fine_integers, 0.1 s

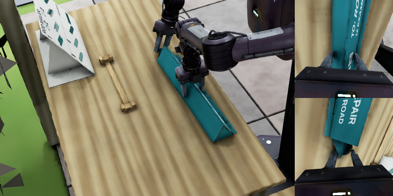R 330 -438 26, 43 15 -89, 83 32 45, 41. L 324 -143 33, 0 0 -100, -100 -1 0, 59. Base. Camera 827 998 1246, -19 -69 -70, -92 37 -11
32972,-43825,2587,15928,23222,5440,4138,32446,-14296,3286,-22281,22144,6,5943,0,0,0

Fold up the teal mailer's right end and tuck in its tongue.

32900,-43772,2581,15939,23231,5447,3838,32388,-14332,3052,-22272,22169,-41,5494,1,0,5
